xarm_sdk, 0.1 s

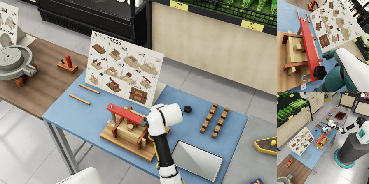R 510 -275 169, 0 0 -100, 99 14 0, 96, tips 15 -10 123, 24 104 125, 6 105 125, -10 40 66, -22 39 59. Base. Camera -188 -115 1228, 64 -8 -76, -18 -98 -4
arm.set_servo_cartesian([509.6, -275.0, 168.9, -179.9, 0.2, 98.0])
arm.set_gripper_position(850)
arm.move_thumb(15.2, -10.4, 123.3)
arm.move_index(23.7, 104.0, 124.9)
arm.move_middle(6.3, 105.4, 125.1)
arm.move_ring(-10.0, 40.3, 65.8)
arm.move_little(-21.6, 38.9, 59.4)
base.move(0.0, 0.0, 0.0)

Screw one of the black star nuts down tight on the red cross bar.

arm.set_servo_cartesian([509.5, -274.7, 168.9, -180.0, 0.3, 98.0])
arm.move_thumb(15.3, -5.0, 123.7)
arm.move_index(23.7, 100.6, 125.0)
arm.move_middle(6.4, 101.1, 125.3)
arm.move_ring(-10.0, 40.2, 65.0)
arm.move_little(-21.2, 39.4, 59.1)
base.move(0.1, 0.0, 0.0)
